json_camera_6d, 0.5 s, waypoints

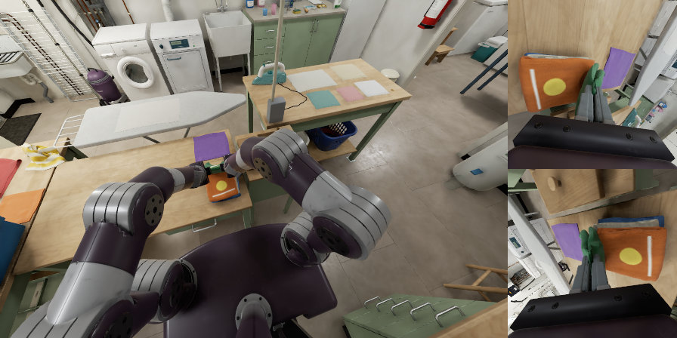R -119 -15 799, -26 -2 97, 18 98 6, 7. L -229 14 778, -10 -6 99, -29 -95 -8, 7. Base. Camera 1639, 0 -55 -83
{"right": {"position": [-0.119, -0.015, 0.799], "rotation": [0.950, -0.192, 0.248, 0.181, 0.981, 0.063], "gripper": 0.007}, "left": {"position": [-0.229, 0.014, 0.778], "rotation": [-0.951, 0.298, -0.078, -0.292, -0.953, -0.082], "gripper": 0.007}, "base": [0.000, 0.000, 0.000]}

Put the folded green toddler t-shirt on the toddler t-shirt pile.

{"right": {"position": [-0.104, 0.048, 0.809], "rotation": [0.952, -0.183, 0.246, 0.149, 0.977, 0.151], "gripper": 0.004}, "left": {"position": [-0.213, 0.078, 0.789], "rotation": [-0.951, 0.300, -0.076, -0.284, -0.944, -0.170], "gripper": 0.005}, "base": [0.000, 0.000, 0.000]}
